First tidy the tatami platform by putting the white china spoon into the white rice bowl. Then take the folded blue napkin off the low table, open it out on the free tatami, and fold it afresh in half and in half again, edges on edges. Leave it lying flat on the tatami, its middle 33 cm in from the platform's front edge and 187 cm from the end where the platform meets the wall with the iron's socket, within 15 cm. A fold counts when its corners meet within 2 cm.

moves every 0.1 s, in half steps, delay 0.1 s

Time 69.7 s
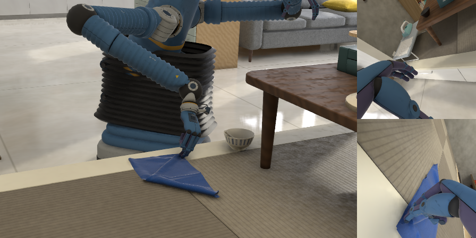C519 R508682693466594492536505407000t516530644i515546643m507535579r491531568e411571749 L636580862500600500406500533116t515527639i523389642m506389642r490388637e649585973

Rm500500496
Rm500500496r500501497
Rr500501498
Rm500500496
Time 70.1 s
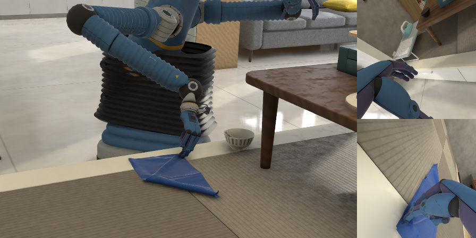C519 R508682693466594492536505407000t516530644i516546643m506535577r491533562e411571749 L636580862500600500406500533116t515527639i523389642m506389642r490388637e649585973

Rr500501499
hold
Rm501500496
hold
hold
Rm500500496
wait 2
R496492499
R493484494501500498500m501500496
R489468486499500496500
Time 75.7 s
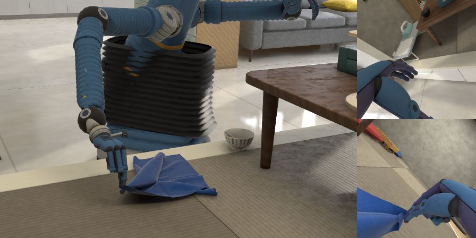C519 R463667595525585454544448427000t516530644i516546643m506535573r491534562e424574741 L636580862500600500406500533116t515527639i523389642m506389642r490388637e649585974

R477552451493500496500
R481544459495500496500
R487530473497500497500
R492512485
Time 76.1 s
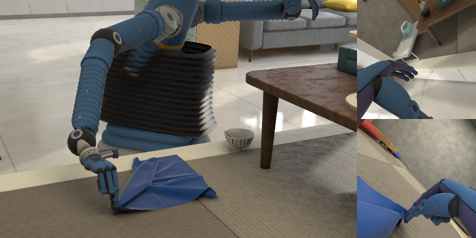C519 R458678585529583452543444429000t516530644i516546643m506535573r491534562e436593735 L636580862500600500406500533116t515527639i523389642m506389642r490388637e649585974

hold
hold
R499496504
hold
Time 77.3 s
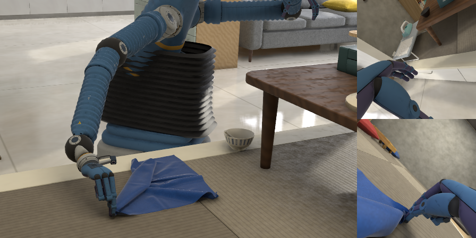C519 R457681583529582451542443429000t516531644i515547643m506535574r491534562e439599734 L636580862500600500406500533116t515527639i523389642m506389642r490388637e649585974

Rt498489500i499513500r500499505
Rt498489500r500499503
Rt497489500m500500502
Rt497488499
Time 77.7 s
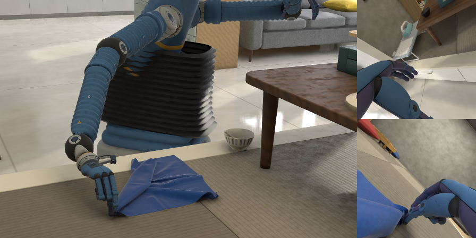C519 R457680583529582451542443429006t517527645i515562642m506534578r491531570e439599734 L636580862500600500406500533116t515527639i523389642m506389642r490388637e649585974

R501500502t497487499
Rt496486499
Rt496486499
Rt496486498
Rt496485498
R499500504t496485498
R498490506t496485498
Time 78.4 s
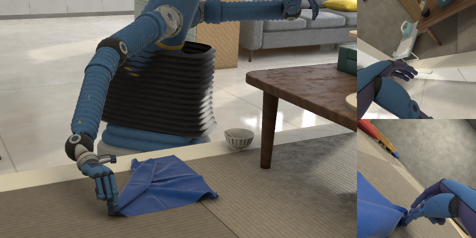C519 R457680583529582451542443429009t516524645i515562642m506533579r491531571e440599734 L636580862500600500406500533116t515527639i523389642m506389642r490388637e649585973

R496474507t496485498
R490440512
R486406519502500501500t498498499
R485400543507502504500t500505500
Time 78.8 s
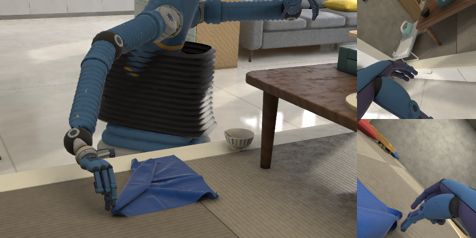C519 R456673584529582451542443429018t514514644i515562642m506532579r491531571e436592735 L636580861500600500406500533116t515527639i523389642m506389642r490388637e649585973

R494420569515504507500t500506500e431390542
R500448590519508508500t500503499m500502502e436394545
R505470600522508509500t500501499e456400543
R508484605524508511500e476404539
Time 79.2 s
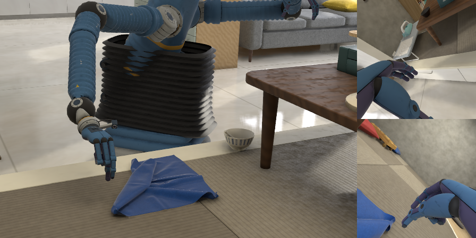C519 R454659599522588459541453422011t516522644i515563642m506534580r491531571e420568744 L636580862500600500405500533116t515527639i523389642m506389642r490388637e649585974

R510484605524508511500
R508488605524508509500
R510492605522508509500
R510496605522508509500
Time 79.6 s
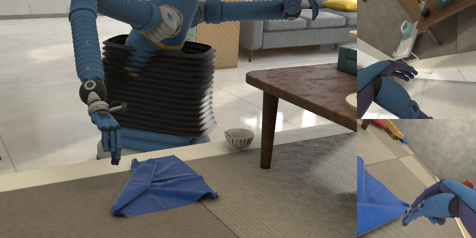C519 R455657621513595472539470413010t516524644i515563642m506534580r491531571e414547754 L636580862500600500406500533116t515527639i523389642m506389642r490388637e649585973

R510502605522508509500
R511506603522508509500
R512510604521508506500
R512512604519508506500
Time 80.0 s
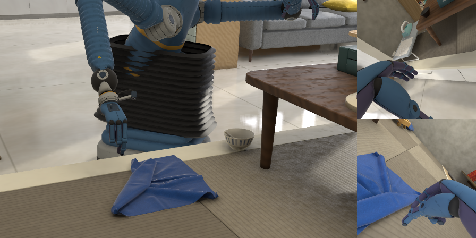C519 R457659644505599486535485408010t516524644i515563642m506534580r491531571e417531761 L636580862500600500406500533116t515527639i523389642m506389642r490388637e649585973

R511514603519508506500
R511514603521508506500
R512514600519508506500
R510510578515506505500
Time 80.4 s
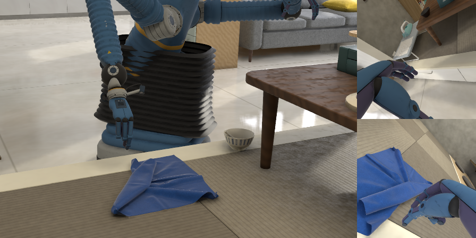C519 R460662666500600499530499405010t516524644i515563642m506534580r491531571e421520766 L636580862500600500405500533116t515527639i523389642m506389642r490388637e649585973

R505506552511504503500
R503500526
hold
hold
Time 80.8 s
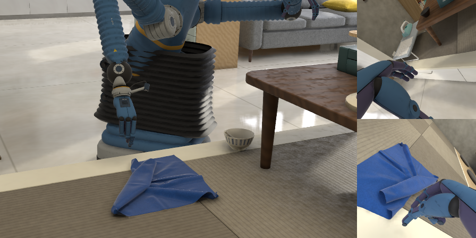C519 R461664675498600505527506404010t516524644i515563642m506534580r491531571e426514767 L636580862500600500406500533116t515527639i523389642m506389642r490388637e649585973

hold
R499496502
R500498500500502500500t499500498i500497500
R504498499500506500500t499502499i500499500
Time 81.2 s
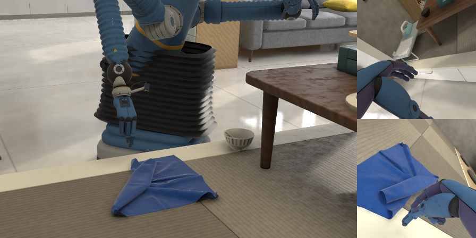C519 R461664675498600505527506404010t516524644i515563642m506534580r491531571e427514767 L636580862500600500406500533116t515527639i523389642m506389642r490388637e649585973

R511502497500514500500t499503499i500496499m500500499r500501497
R521508494500524500500t499496499i500497500m500500502r500501500
R528512492500530500500r500500501
R530510492498532499500
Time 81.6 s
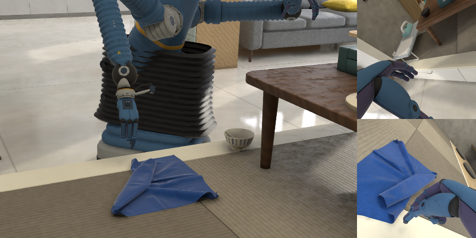C519 R464666674499600506515506401004t517528644i515560642m506535580r491532570e423517766 L636580862500600500406500533116t515527639i523389642m506389642r490388637e649585973

R530510492498534499500
R528510492500534500500
R530512490499534502500m500500501
R528512490499534502500
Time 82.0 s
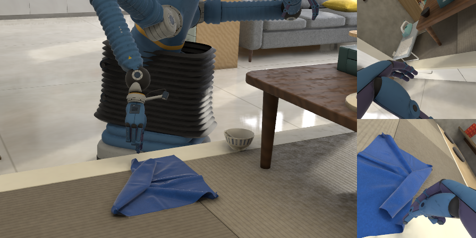C519 R471669672501600506490506401005t517527644i515560642m506535581r491531571e420525763 L636580862500600500406500533116t515527639i523389642m506389642r490388637e649585973

R525510493500528500500
R516504494500520500500
R509500498498512499500
R504498501
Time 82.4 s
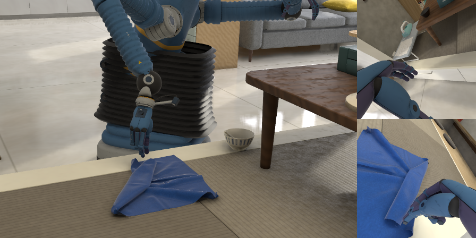C519 R475671670502600506472506404005t517527644i515560642m506534581r491531571e422530758 L636580862500600500406500533116t515527639i523389642m506389642r490388637e649585973

hold
hold
R500494500
R500496500
R498502499
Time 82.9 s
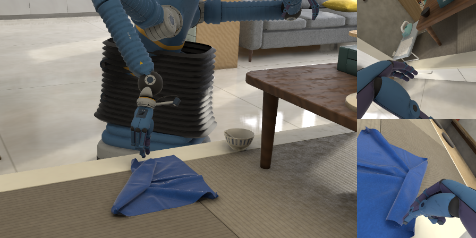C519 R476671670502600505471505404005t517527644i515560642m506534581r491531571e422530758 L636580862500600500406500533116t515527639i523389642m506389642r490388637e649585973

R496510499
R493524496
R492536493
R493536494
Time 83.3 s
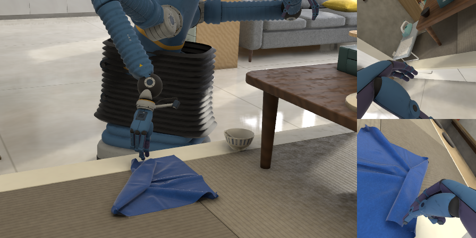C519 R475674669502600505471505404005t517527644i515560642m506534581r491531571e422532756 L636580862500600500406500533116t515527639i523389642m506389642r490388637e649585973

R497528497
R499518502t498497499
R499510502
Rt498497500m501500500
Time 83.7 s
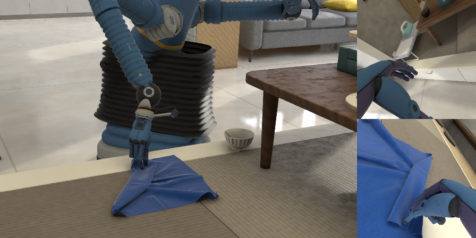C519 R474682669502600505471506404005t517527644i515560642m506534581r491531571e423537753 L636580862500600500406500533116t515527639i523389642m506389642r490388637e649585973

Rt498496500
Ri500499500
Rt498497500
Rt497497500
Rt498503500i500497500
Rt499505499i500496500
Ri500495500
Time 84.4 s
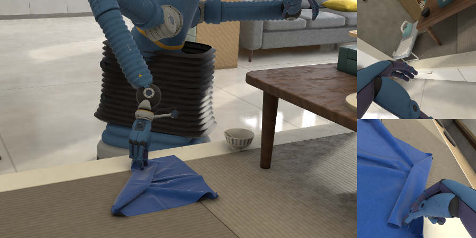C519 R474682668502600505471506404005t516526644i515557642m507534580r491531571e423538753 L636580862500600500406500533116t515527639i523389642m506389642r490388637e649585973

Rt499505500i500495500
Rt499505499i500495500
Ri500495500
Ri500495500
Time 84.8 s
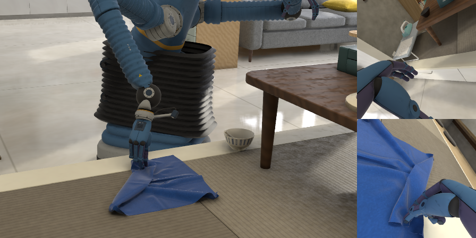C519 R474682668502600505471506404000t517531644i515552642m507535580r491531571e423538753 L636580862500600500406500533116t515527639i523389642m506389642r490388637e649585973

Rt498505500i500495500
Ri500494500
Rt498505499i500494499
Rt498504499i500496499
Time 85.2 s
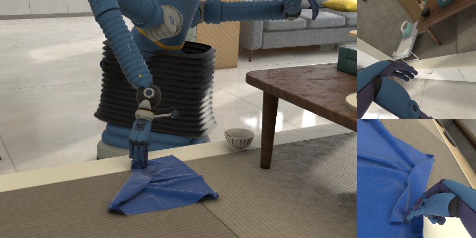C519 R474682668502600505471505404000t516532644i515547643m507535580r491531571e423538753 L636580862500600500406500533116t515527639i523389642m506389642r490388637e649585973

Rt499503500i501495498m500499500r500500499
Rt499506500i501492497m500499497r500501497
Rm500500496r500500496
Rm500500496r500500496
Rm500500496r500500496
Rm500500496r500501496
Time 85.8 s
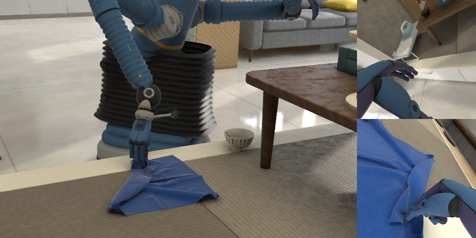C519 R474682668502600505471505404000t516531644i515545643m506536578r491532567e423538753 L636580862500600500406500533116t515527639i523389642m506389642r490388637e649585973

hold
Rm500500496r500501498
Rr500501498
R495492503500498500500
